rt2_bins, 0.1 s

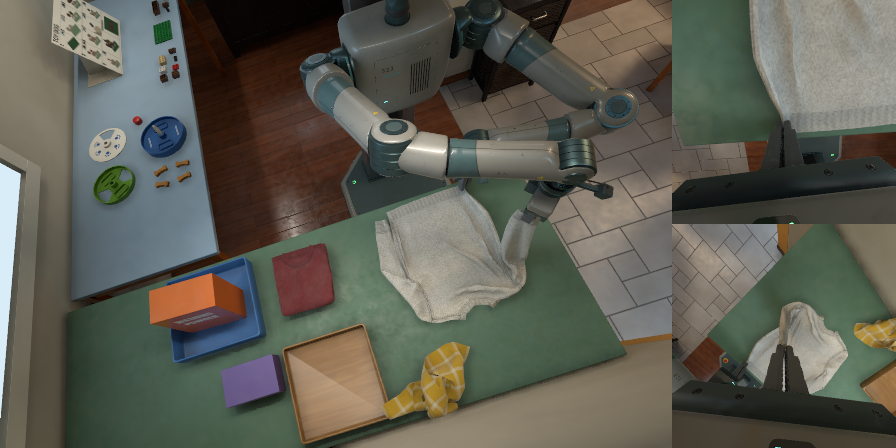R 635 141 323, 0 0 -100, 64 -77 0, 5. L 376 128 31, 0 0 -100, 8 -100 0, 3. Base. Camera 898 -291 1244, -40 -4 -91, 27 95 -16

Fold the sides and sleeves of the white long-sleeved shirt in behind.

0 128 123 131 128 128 126 243 128 125 131 130 128 127 247 128 128 128
